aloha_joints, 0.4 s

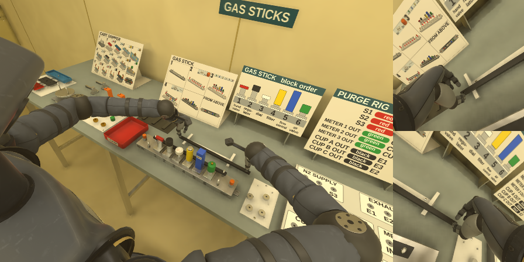R joints 95 47 -113 93 56 -49 66, 635 -251 889, 0 0 -100, 100 -4 0, 2, tips 16 34 123, 16 58 123, 6 44 73, -10 40 65, -21 39 59. L joints 73 28 -81 85 43 -69 60, 650 98 888, 0 1 -100, -100 4 0, 11, tips 15 -29 124, 15 -65 125, 7 -44 74, -10 -40 66, -22 -39 59. Torso joints 677. Base. Camera 67 -277 1520, 67 34 -66, 51 -85 8
[1.271, 0.490, -1.413, 1.491, 0.756, -1.207, 1.049, 0.11, 0.015, -0.029, 0.124, 0.015, -0.065, 0.125, 0.007, -0.044, 0.074, -0.010, -0.040, 0.066, -0.022, -0.039, 0.059, 1.650, 0.819, -1.972, 1.621, 0.985, -0.859, 1.152, 0.02, 0.016, 0.034, 0.123, 0.016, 0.058, 0.123, 0.006, 0.044, 0.073, -0.010, 0.040, 0.065, -0.021, 0.039, 0.059, 0.677, 0.000, 0.000, 0.000]

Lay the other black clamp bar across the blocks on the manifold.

[1.243, 0.489, -1.418, 1.483, 0.726, -1.179, 1.062, 0.11, 0.015, -0.029, 0.124, 0.015, -0.065, 0.125, 0.006, -0.044, 0.074, -0.010, -0.040, 0.066, -0.021, -0.039, 0.059, 1.618, 0.812, -1.973, 1.598, 0.964, -0.830, 1.151, 0.10, 0.015, 0.030, 0.124, 0.015, 0.065, 0.125, 0.006, 0.044, 0.075, -0.010, 0.041, 0.066, -0.021, 0.039, 0.060, 0.677, 0.000, 0.000, 0.000]
